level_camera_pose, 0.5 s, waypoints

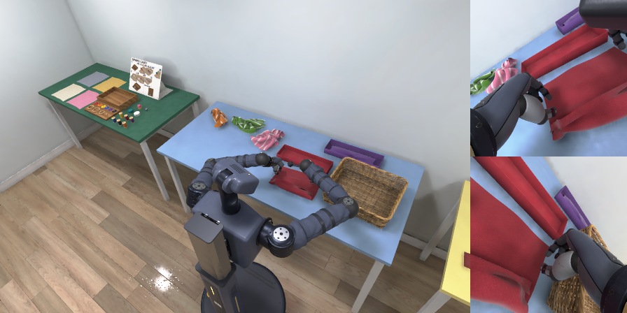R 324 1276 1103, 13 98 -12, 53 3 85, 7, tips 15 31 124, 15 63 125, 6 44 74, -10 40 66, -22 39 60. L 133 1270 1182, 16 99 -4, -52 5 -85, 7, tips 15 -31 124, 16 -63 125, 6 -44 74, -10 -41 66, -21 -39 60. Base. Camera 1336, -7 69 72, 99 10 0
R581819526513598488553503585007t500500500i500500500m500500500r500500500l500500500 L533817546516599496448505415007t500500500i500500500m500500500r500500500l500500500 B500500500

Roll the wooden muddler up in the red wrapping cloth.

R581819526513598488553503585008i500501500 L531819530518598510449518416007
